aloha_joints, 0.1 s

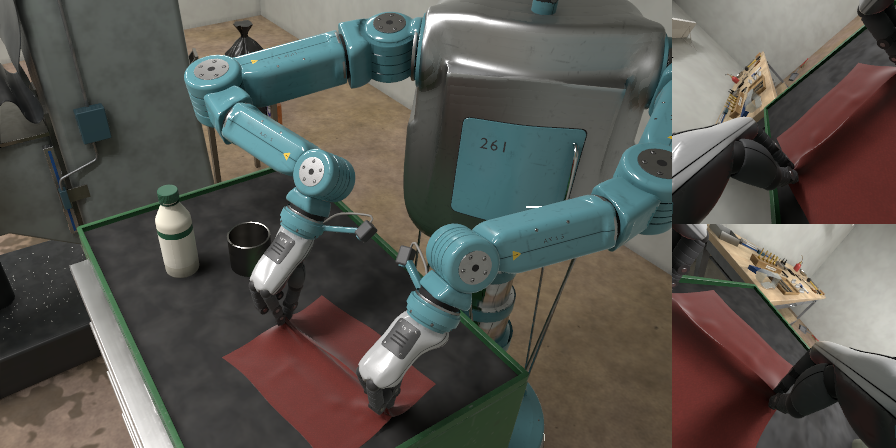R joints 78 65 -85 124 41 -88 95, 462 -323 33, 0 0 -100, 83 -56 0, 0, tips 15 36 125, 17 49 125, 6 45 63. L joints 86 -13 -89 47 62 -53 33, 578 -149 32, 0 0 -100, -83 56 0, 0, tips 15 -38 125, 16 -52 126, 6 -45 63. Torso joints 359. Camera 1059 -100 687, -78 -18 -61, -23 97 0
[1.495, -0.219, -1.557, 0.821, 1.085, -0.932, 0.575, 0.00, 0.015, -0.038, 0.125, 0.016, -0.052, 0.126, 0.006, -0.045, 0.063, 1.370, 1.127, -1.491, 2.157, 0.722, -1.536, 1.663, 0.00, 0.015, 0.036, 0.125, 0.017, 0.049, 0.125, 0.006, 0.045, 0.063, 0.359]

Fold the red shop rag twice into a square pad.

[1.519, -0.211, -1.539, 0.843, 1.094, -0.961, 0.575, 0.00, 0.016, -0.054, 0.120, 0.018, -0.039, 0.121, 0.006, -0.045, 0.063, 1.395, 1.132, -1.468, 2.169, 0.757, -1.564, 1.646, 0.00, 0.016, 0.051, 0.120, 0.019, 0.037, 0.120, 0.006, 0.045, 0.063, 0.359]
